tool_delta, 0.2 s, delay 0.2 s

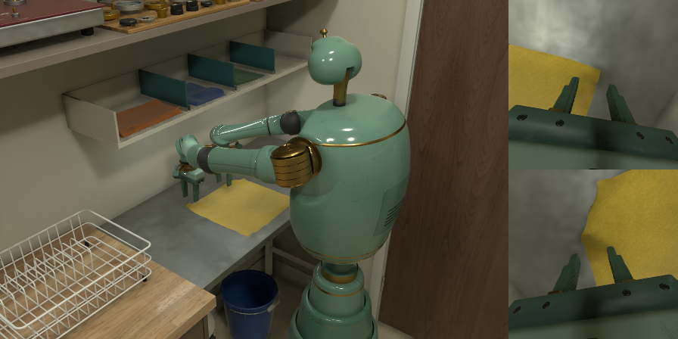R -133 1030 1799, 2 100 2, 79 0 -61, 44. L -252 1011 1653, -2 100 -3, -79 0 61, 46. Base. Camera 1919, 0 48 88, 100 1 0

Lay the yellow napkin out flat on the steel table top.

R500500517500500500500 B500500500
